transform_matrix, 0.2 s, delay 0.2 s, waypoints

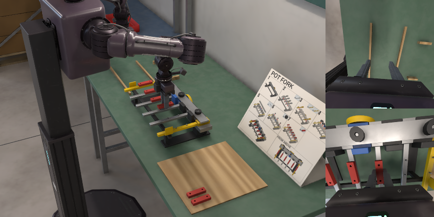R 355 -134 100, 0 -1 -100, -10 -100 1, 19. L 395 370 149, 0 0 -100, 100 -9 0, 54. Base. Camera -396 -1476 1084, 40 73 -55, 87 -50 -3
right matrix: 0.995 -0.099 -0.002 0.355 -0.099 -0.995 -0.008 -0.134 -0.001 0.009 -1.000 0.100; gripper: 0.019
left matrix: 0.092 0.996 -0.003 0.395 0.996 -0.092 0.004 0.370 0.004 -0.003 -1.000 0.149; gripper: 0.054
base: 0.000 0.000 0.000

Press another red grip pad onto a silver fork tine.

right matrix: 0.995 -0.098 -0.002 0.355 -0.099 -0.995 -0.009 -0.134 -0.001 0.009 -1.000 0.096; gripper: 0.000
left matrix: 0.099 0.995 -0.002 0.395 0.995 -0.099 0.004 0.370 0.004 -0.003 -1.000 0.148
